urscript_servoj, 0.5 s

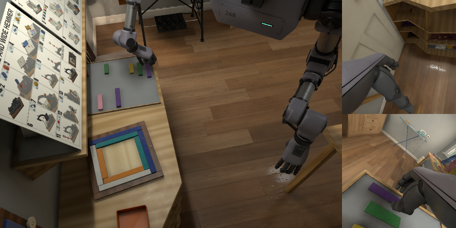R joints -57 61 95 91 -63 -146, -12 -510 855, 0 0 -100, -63 78 0, 32, tips 15 23 124, 23 71 126, 5 70 125, -11 40 66, -27 38 59. L joints -32 9 126 6 -80 6, 223 299 915, -38 0 -92, -92 -1 38, 96, tips 15 12 123, 26 -105 124, 5 -106 125, -16 -106 122, -40 -102 103. Torso joints 705. Base. Camera 835 141 1881, -49 -29 -82, -48 87 -3
servoj([-0.9895, 1.0724, 1.6579, 1.5868, -1.0912, -2.5419]) # right
rq_move(169) # right
set_thumb([0.015, 0.023, 0.124]) # right
set_index([0.023, 0.071, 0.126]) # right
set_middle([0.005, 0.070, 0.125]) # right
set_ring([-0.011, 0.040, 0.066]) # right
set_little([-0.027, 0.038, 0.059]) # right
servoj([-0.5534, 0.1537, 2.2010, 0.1046, -1.3923, 0.1025]) # left
rq_move(0) # left
set_thumb([0.015, 0.012, 0.123]) # left
set_index([0.026, -0.105, 0.124]) # left
set_middle([0.005, -0.106, 0.125]) # left
set_ring([-0.016, -0.106, 0.122]) # left
set_little([-0.040, -0.102, 0.103]) # left
set_torso([0.705])
set_base([0.000, 0.000, 0.0000])

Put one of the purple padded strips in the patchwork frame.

servoj([-0.9897, 1.0578, 1.6572, 1.5557, -1.1042, -2.5584]) # right
